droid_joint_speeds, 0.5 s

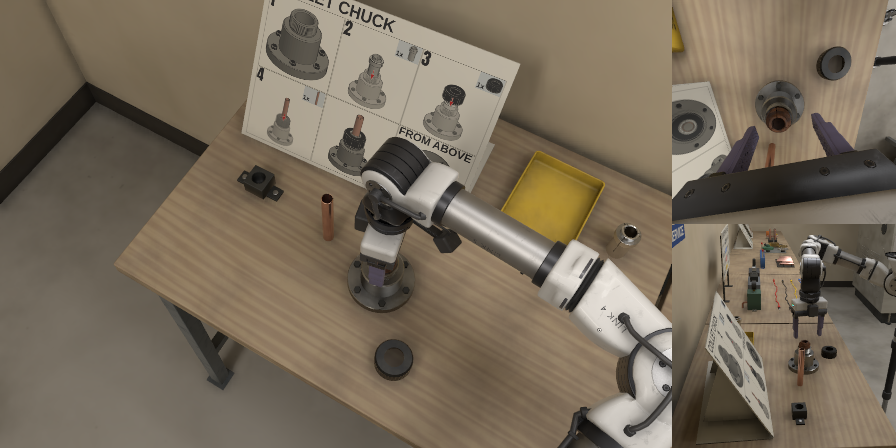R joints 22 108 -87 106 -72 89 -17, 639 254 128, -1 -1 -100, -98 -20 1, 74. Torso joints 583. Base. Camera 242 94 1040, 39 24 -89, 52 -86 -1

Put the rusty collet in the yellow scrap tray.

[-0.04, -0.06, -0.11, -0.02, -0.09, -0.08, 0.10, 0.32, 0.000, 0.000, 0.000, 0.000]
